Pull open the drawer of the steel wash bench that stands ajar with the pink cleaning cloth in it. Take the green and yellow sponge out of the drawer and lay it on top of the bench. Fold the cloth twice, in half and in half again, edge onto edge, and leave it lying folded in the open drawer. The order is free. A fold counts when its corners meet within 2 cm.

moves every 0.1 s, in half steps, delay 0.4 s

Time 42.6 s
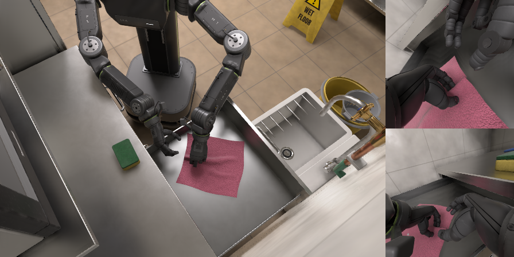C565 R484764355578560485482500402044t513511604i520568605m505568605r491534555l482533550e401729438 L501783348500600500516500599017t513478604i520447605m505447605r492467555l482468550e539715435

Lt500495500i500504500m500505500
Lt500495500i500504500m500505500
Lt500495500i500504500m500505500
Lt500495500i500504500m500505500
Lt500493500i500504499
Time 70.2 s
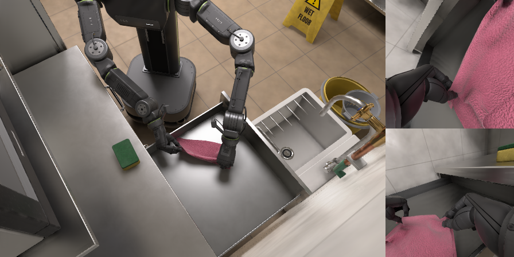C565 R486770354577561479478494403000t513532606i519541605m507541607r492536547l482535543e405734439 L530780342515598491537503593000t514468605i521460605m506460607r492464548l482466544e544719439

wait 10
R498482504501500498500 L498472499
R499466502502500496500 L498448495
R499452502502500494500 L500424491
R499446502502498494500 L498414488
R500444500501498494500 L497410486e485466489
R499446497501498494500 L495408482
R497450497499500493500 L495414482
R497456497499500493500 L494422484
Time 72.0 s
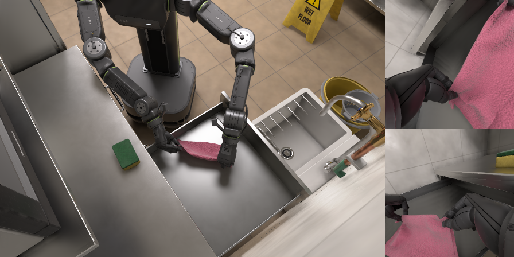C565 R486766353578559480478496403000t513532606i519541605m507541607r492536547l482535543e404732439 L530772341515598491537503593000t514468605i521460605m506460607r492464548l482466544e544717439

R498468499 L495444491
hold
hold
hold
hold
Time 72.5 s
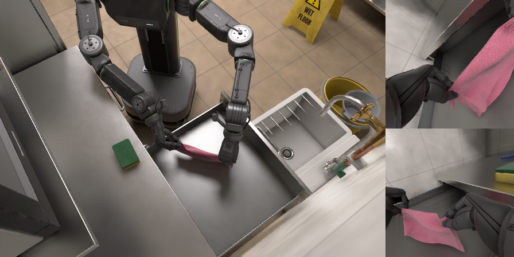C565 R486756352580556480478497402000t513532606i519541605m507541607r492536547l482535543e402727437 L529756337515598491537503593000t514468605i521460605m506460607r492464548l482466544e541711437

hold
hold
hold
hold
hold
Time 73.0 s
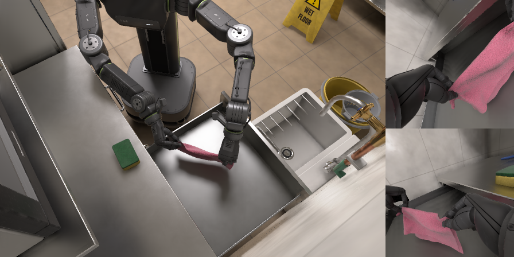C565 R486755352581556480478497402000t513532606i519541605m507541607r492536547l482535543e402726437 L529754337515598491537503593000t514468605i521460605m506460607r492464548l482466544e540710436

hold
hold
hold
hold
hold
